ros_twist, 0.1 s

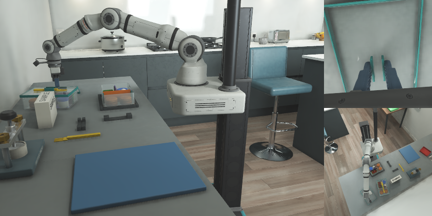R 754 -212 23, 0 0 -100, 31 -95 0, 23. Base. Camera 291 1267 383, -7 -95 -32, -100 7 -2

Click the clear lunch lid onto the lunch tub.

twist: {linear: {x: 0.000, y: 0.000, z: 0.000}, angular: {x: 0.00, y: 0.00, z: 0.00}}
gripper: {position: 0.016}
cmd_vel: {linear: {x: 0.000, y: 0.000}, angular: {z: 0.00}}
